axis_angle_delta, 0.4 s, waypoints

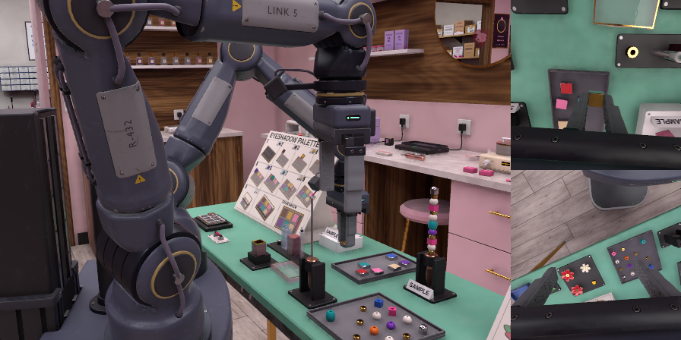R 323 -206 292, 0 0 -100, 0 100 0, 110. L 466 200 75, 0 1 -100, -26 97 1, 21. Base. Camera 134 -828 451, 12 97 -19, 99 -12 -2

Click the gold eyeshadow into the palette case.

right position: 0.0 0.0 0.0; rotation: -0.47 -0.88 0.01 0.1
left position: -4.8 2.8 5.4; rotation: -0.02 0.02 1.00 12.3; gripper: 1.6
